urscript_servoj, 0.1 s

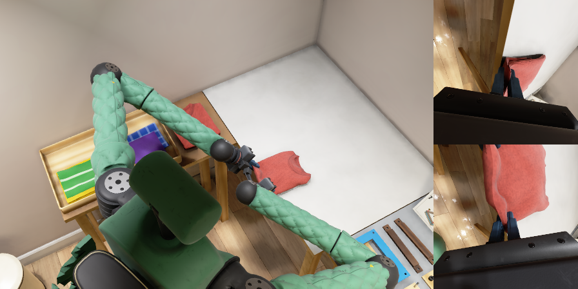R joints 56 25 -92 125 16 -101 21, 579 54 28, 64 -4 -77, 73 -28 62, 8. L joints 82 59 -117 129 -155 41 -14, 628 171 28, 51 -40 -76, 73 -27 63, 9. Torso joints 706. Base. Camera -186 -424 1620, 41 41 -82, 67 -74 -4
servoj([0.9838, 0.4374, -1.6063, 2.1884, 0.2722, -1.7700, 0.3637]) # right
rq_move(237) # right
servoj([1.4354, 1.0219, -2.0386, 2.2508, -2.7001, 0.7078, -0.2448]) # left
rq_move(235) # left
set_torso([0.706])
set_base([0.000, 0.000, 0.0000])

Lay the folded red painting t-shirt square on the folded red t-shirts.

servoj([0.9890, 0.4414, -1.5987, 2.1934, 0.2810, -1.7724, 0.3591]) # right
rq_move(243) # right
servoj([1.4482, 1.0218, -2.0374, 2.2529, -2.6810, 0.7096, -0.2534]) # left
rq_move(238) # left
set_base([0.000, 0.000, 0.0001])
